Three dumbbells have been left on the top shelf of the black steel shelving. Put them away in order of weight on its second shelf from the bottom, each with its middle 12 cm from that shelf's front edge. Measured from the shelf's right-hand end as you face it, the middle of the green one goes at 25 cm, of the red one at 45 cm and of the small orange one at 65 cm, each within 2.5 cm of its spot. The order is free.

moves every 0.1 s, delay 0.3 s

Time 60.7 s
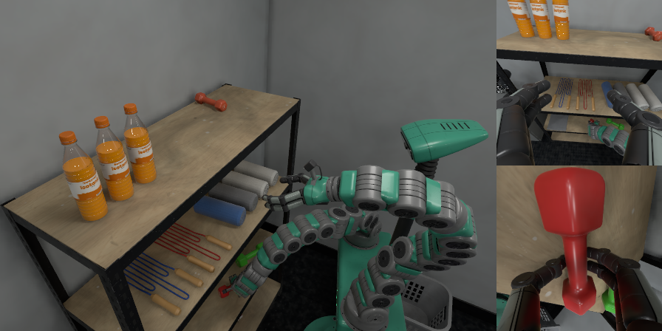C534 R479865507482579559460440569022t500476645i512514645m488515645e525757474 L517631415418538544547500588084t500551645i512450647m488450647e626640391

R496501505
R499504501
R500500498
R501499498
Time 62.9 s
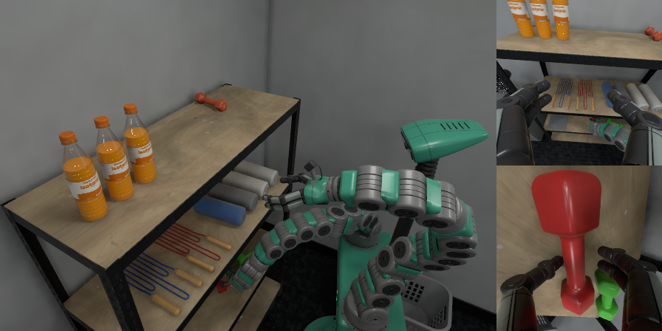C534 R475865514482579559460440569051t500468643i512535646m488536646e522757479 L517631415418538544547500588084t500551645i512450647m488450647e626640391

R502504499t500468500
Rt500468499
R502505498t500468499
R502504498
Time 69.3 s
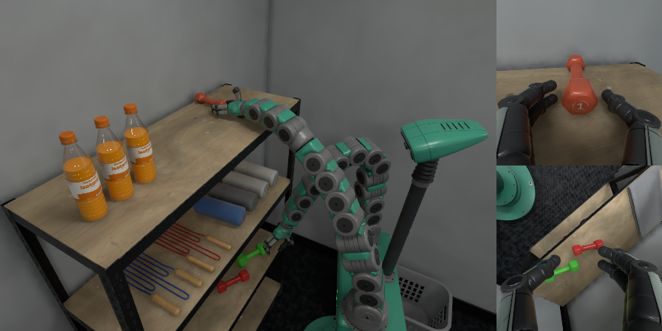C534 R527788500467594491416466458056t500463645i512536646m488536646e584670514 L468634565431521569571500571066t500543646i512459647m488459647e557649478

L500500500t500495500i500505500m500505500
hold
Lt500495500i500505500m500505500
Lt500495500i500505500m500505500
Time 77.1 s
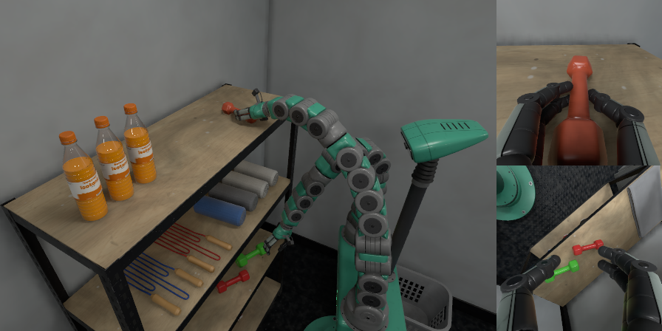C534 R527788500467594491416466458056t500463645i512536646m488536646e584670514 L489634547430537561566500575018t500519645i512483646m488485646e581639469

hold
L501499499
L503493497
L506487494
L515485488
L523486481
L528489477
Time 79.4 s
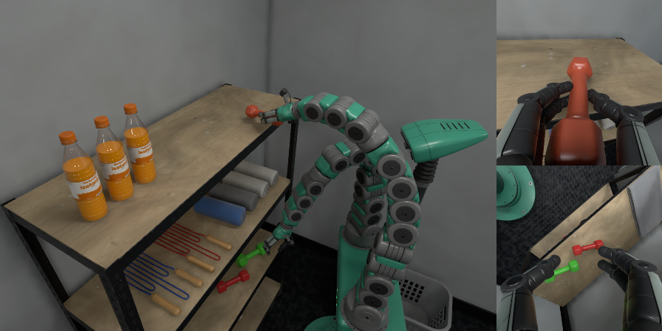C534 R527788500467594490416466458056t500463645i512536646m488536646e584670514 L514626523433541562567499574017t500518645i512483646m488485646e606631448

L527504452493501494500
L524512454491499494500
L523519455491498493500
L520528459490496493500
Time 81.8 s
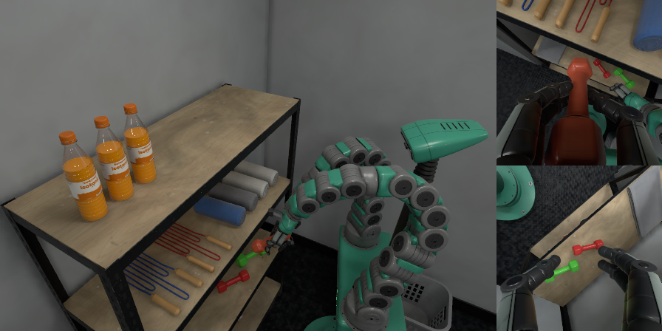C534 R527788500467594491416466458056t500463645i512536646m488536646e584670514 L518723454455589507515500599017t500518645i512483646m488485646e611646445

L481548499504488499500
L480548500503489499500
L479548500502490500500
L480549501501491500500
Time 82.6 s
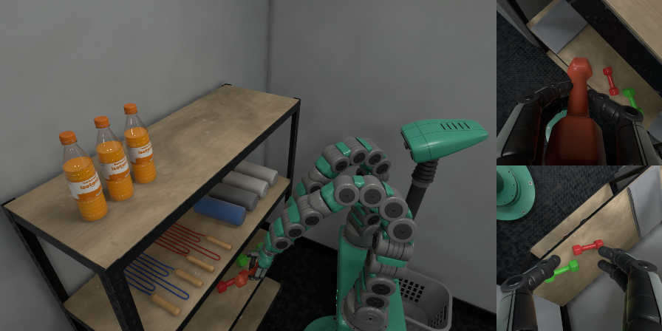C534 R527788500467594491416466458056t500463645i512536646m488536646e584670514 L501767452458591502483490598017t500518645i512483646m488485646e575662453

L480548502496500504500
L480548503495503504500
L480549504494505504500
L478548505493508506500
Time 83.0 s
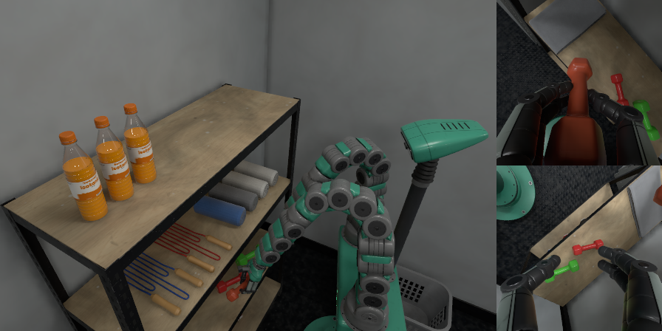C534 R527788500467594491416466458056t500463645i512536646m488536646e584670514 L491792453457590495476493597017t500518645i512483646m488485646e555676460

L476547507493510508500
L475546509494511509500e468553515
L475545511494512511500e471555514
L474541515496513513500e473557510
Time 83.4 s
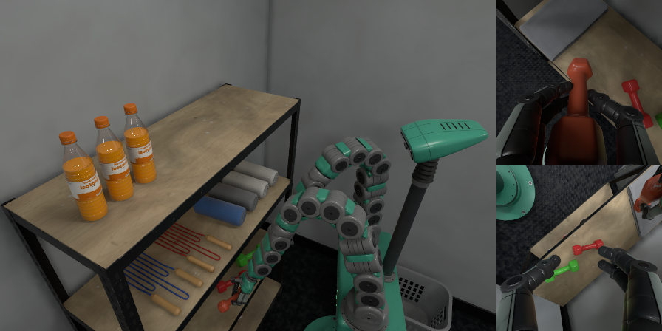C534 R527788500467594491416466458056t500463645i512536646m488536646e584670514 L481815454451587491483501599017t500518645i512483646m488485646e537695465

L473538516498513515500e475559507
L474534517500512516500
L477530517502510517500
L481524517505508518500
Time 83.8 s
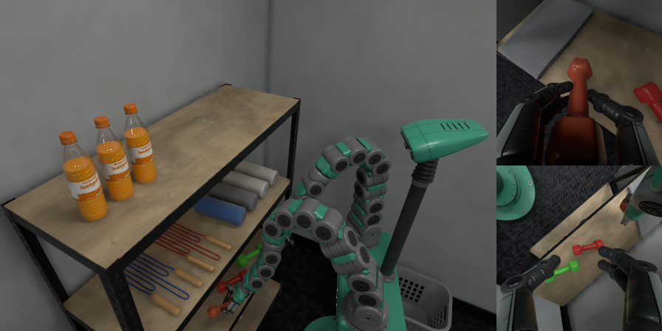C534 R527788500467594491416466458056t500463645i512536646m488536646e584670514 L469835458437577493500508600017t500518645i512483646m488485646e523720471

L485519515506506517500
L489515512507504515500
L492512509507503514500
L494514506506503512500e497543499
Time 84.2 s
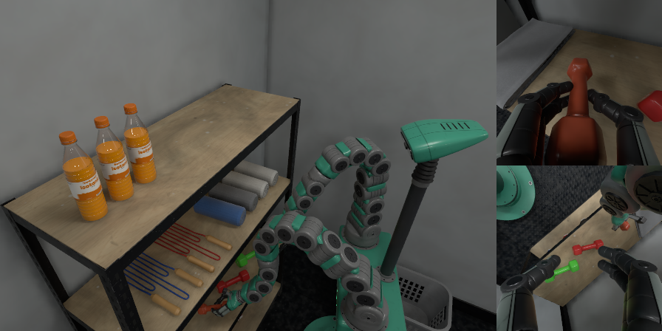C534 R527788500467594491416466458056t500463645i512536646m488536646e584670514 L458848464422562504512508599017t500518645i512484646m488485646e514745471

L497520505504502508500e497542499
L499521504503501505500e497534498
L500521502
L500516500
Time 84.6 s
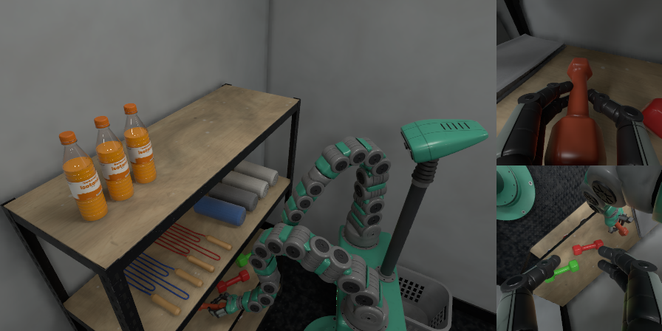C534 R527788500467594491416466458056t500463645i512536646m488536646e584670514 L453856470410541515517501599017t500518645i512484646m488485646e511765470

L501512500
L501506500
hold
hold
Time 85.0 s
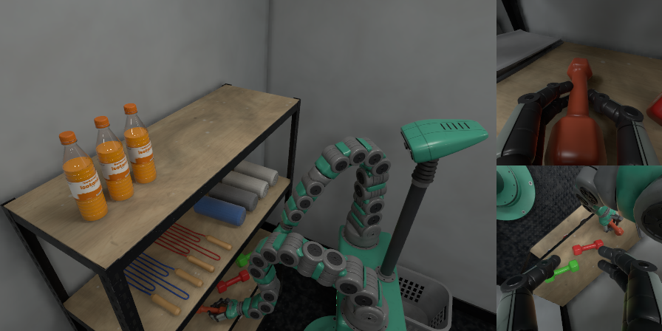C534 R527788500467594491416466458056t500463645i512536646m488536646e584670514 L452864471409537516518500598017t500518645i512484646m488485646e510777469

L500501500t500486495i500512496m500512496
Lt500499500i500501500m500501500
Lt500501500i500499500m500499500
Lt500501500i500499500m500498500
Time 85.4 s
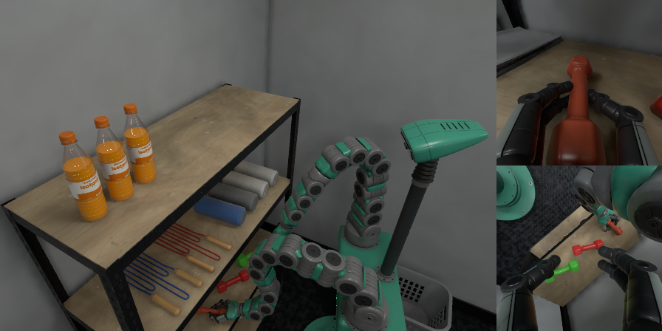C534 R527788500467594491416466458056t500463645i512536646m488536646e584670514 L452867471409537517518500598017t500518645i512484646m488486646e510779469

Lt500502500i500498500
Lt500502500i500498500m500498500
Lt500509500i500491500m500488500
Lt500514500i500484500m500483500
Lt500511500i500487500m500486500
Lt500506500i500493500
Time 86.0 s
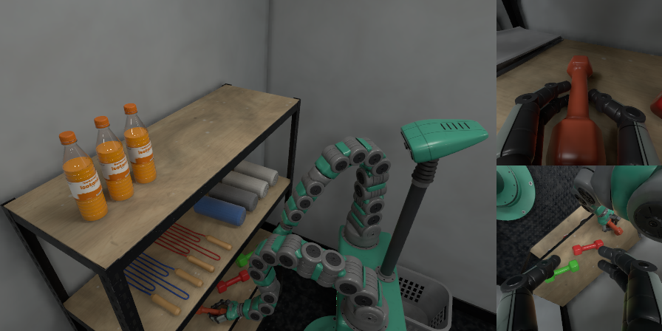C534 R527788500467594491416466458056t500463645i512536646m488536646e584670514 L452867471409537517518500598023t500522645i512480646m488483647e510779469

hold
hold
L500496500499500499500t500501500i500499500m500499500
L501489500499500497500
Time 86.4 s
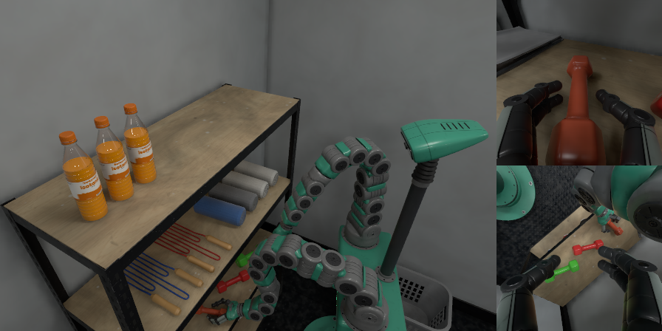C534 R527788500467594491416466458056t500463645i512536646m488536646e584670514 L452867471409537517518500598049t500534645i512467646m488468647e510779469

L503481499499500494500t500506500i500494500m500494500
L505476499499500491500t500507500i500493500m500493500
L507473499498500488500m500494500
L511472499497500486500i500497500e508443503
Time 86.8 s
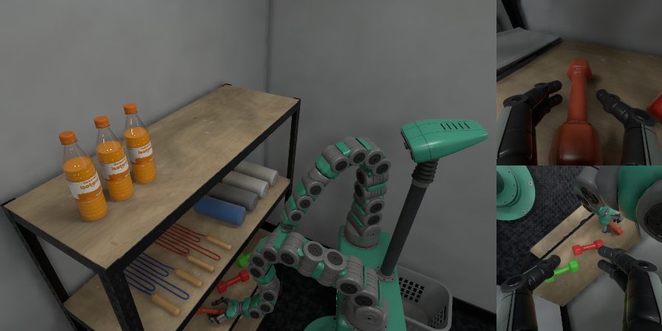C534 R527788500467594491416466458056t500463645i512536646m488536646e584670514 L453864471410540516518500598051t500535645i512466646m488467647e510776469

L515471496497500485500e511439500
L518470492497500483500e512437493
L519469486497500483500
L519466476497500484500
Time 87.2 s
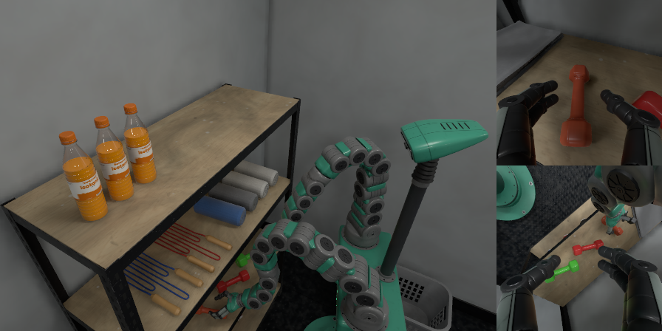C534 R527788500467594490416466458056t500463645i512536646m488536646e584670514 L457852470418556515518500598063t500541645i512460646m488460647e512754470

L519467470497500485500
L518470468497500486500
L517475469498500488500
L515477471498500490500
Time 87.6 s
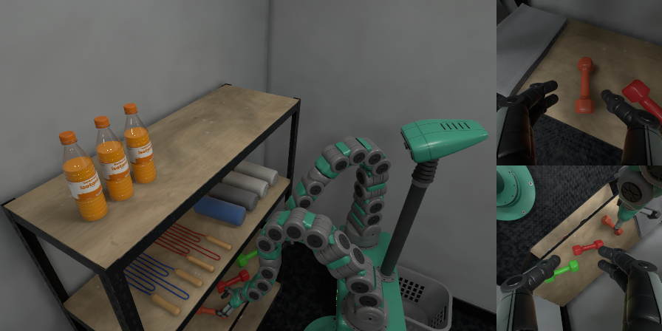C534 R527788500467594490416466458056t500463645i512536646m488536646e584670514 L466839461433573512518500598064t500541645i512460646m488460647e517728463

L513479475498500491500
L511482478498500491500
L510485481499500492500
L508486483499500494500
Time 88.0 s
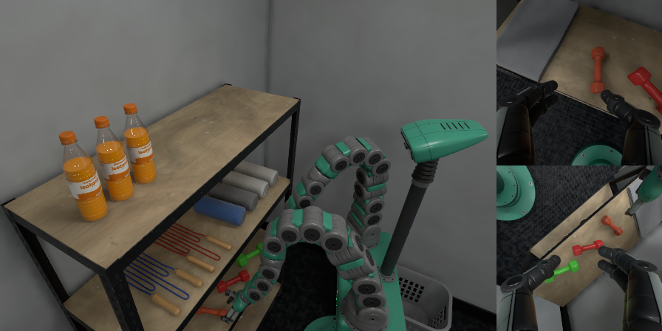C534 R527788500467594490416466458056t500463645i512536646m488536646e584670514 L474828449445583510518500598064t500541645i512460646m488460647e522709446

L506490488499500495500
L503496494
hold
hold
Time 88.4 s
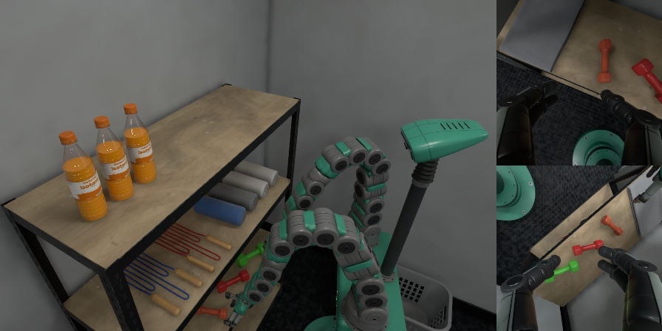C534 R527788500467594490416466458056t500463645i512536646m488536646e584670514 L478821441453588508518500598064t500541645i512460646m488460647e526699434

hold
hold
hold
hold
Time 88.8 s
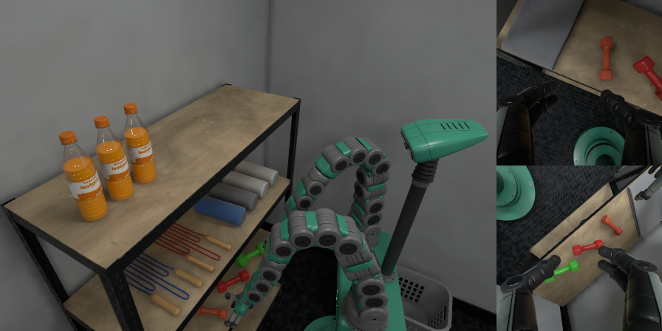C534 R527788500467594491416466458056t500463645i512536646m488536646e584670514 L479821440455589508518500598064t500541645i512460646m488460647e526698433

hold
hold
hold
hold
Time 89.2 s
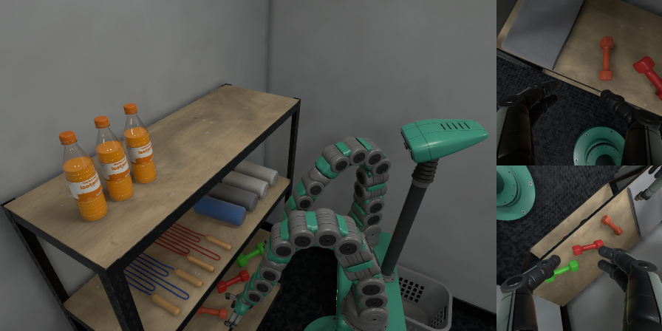C534 R527788500467594491416466458056t500463645i512536646m488536646e584670514 L479821440455589508518500598064t500541645i512460646m488460647e526698433

done
